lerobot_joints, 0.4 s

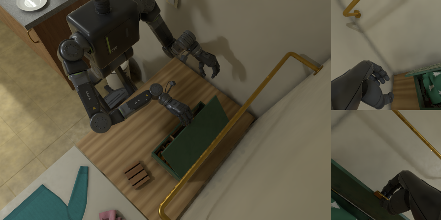R joints 54 22 -81 104 -26 -76 83, 559 -11 1026, 73 0 -68, 68 8 73, 2, tips 15 34 124, 21 52 125, 5 51 125, -13 49 121, -28 49 109. L joints 28 14 -12 130 -5 -103 33, 480 227 1094, 34 0 -94, -88 -34 -32, 30, tips 15 -24 124, 21 -69 126, 4 -69 125, -13 -70 122, -27 -71 110. Torso joints 382. Base. Camera 692 -449 2052, -23 35 -91, 75 66 7
{"right_j1.pos": 54.5, "right_j2.pos": 22.0, "right_j3.pos": -81.1, "right_j4.pos": 103.5, "right_j5.pos": -26.3, "right_j6.pos": -75.9, "right_j7.pos": 82.8, "right_grip.pos": 2, "right_thumb_x.pos": 15.0, "right_thumb_y.pos": 34.3, "right_thumb_z.pos": 124.0, "right_index_x.pos": 20.6, "right_index_y.pos": 51.6, "right_index_z.pos": 124.7, "right_middle_x.pos": 4.7, "right_middle_y.pos": 50.5, "right_middle_z.pos": 125.1, "right_ring_x.pos": -12.8, "right_ring_y.pos": 49.4, "right_ring_z.pos": 121.2, "right_little_x.pos": -28.1, "right_little_y.pos": 49.4, "right_little_z.pos": 109.4, "left_j1.pos": 27.9, "left_j2.pos": 14.1, "left_j3.pos": -12.2, "left_j4.pos": 129.8, "left_j5.pos": -4.8, "left_j6.pos": -103.4, "left_j7.pos": 32.6, "left_grip.pos": 31, "left_thumb_x.pos": 14.5, "left_thumb_y.pos": -24.5, "left_thumb_z.pos": 124.1, "left_index_x.pos": 20.8, "left_index_y.pos": -69.4, "left_index_z.pos": 125.5, "left_middle_x.pos": 4.0, "left_middle_y.pos": -69.3, "left_middle_z.pos": 125.0, "left_ring_x.pos": -12.7, "left_ring_y.pos": -69.6, "left_ring_z.pos": 121.8, "left_little_x.pos": -27.3, "left_little_y.pos": -71.4, "left_little_z.pos": 109.5, "t1.pos": 381.8, "forward.pos": 0.0, "left.pos": 0.0, "turn_left.pos": 0.0}

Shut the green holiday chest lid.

{"right_j1.pos": 49.2, "right_j2.pos": 22.6, "right_j3.pos": -84.4, "right_j4.pos": 104.2, "right_j5.pos": -37.3, "right_j6.pos": -77.4, "right_j7.pos": 87.2, "right_grip.pos": 0, "right_thumb_x.pos": 15.3, "right_thumb_y.pos": 46.8, "right_thumb_z.pos": 120.1, "right_index_x.pos": 20.2, "right_index_y.pos": 46.4, "right_index_z.pos": 122.6, "right_middle_x.pos": 4.8, "right_middle_y.pos": 47.7, "right_middle_z.pos": 123.1, "right_ring_x.pos": -12.4, "right_ring_y.pos": 48.3, "right_ring_z.pos": 120.4, "right_little_x.pos": -28.0, "right_little_y.pos": 49.4, "right_little_z.pos": 109.4, "left_j1.pos": 27.9, "left_j2.pos": 14.1, "left_j3.pos": -12.2, "left_j4.pos": 129.9, "left_j5.pos": -4.8, "left_j6.pos": -103.4, "left_j7.pos": 32.6, "left_grip.pos": 31, "left_thumb_x.pos": 14.7, "left_thumb_y.pos": -24.2, "left_thumb_z.pos": 124.2, "left_index_x.pos": 20.8, "left_index_y.pos": -69.5, "left_index_z.pos": 125.5, "left_middle_x.pos": 4.0, "left_middle_y.pos": -69.3, "left_middle_z.pos": 125.0, "left_ring_x.pos": -12.6, "left_ring_y.pos": -69.7, "left_ring_z.pos": 121.8, "left_little_x.pos": -27.3, "left_little_y.pos": -71.6, "left_little_z.pos": 109.5, "t1.pos": 381.8, "forward.pos": 0.0, "left.pos": 0.0, "turn_left.pos": 0.0}
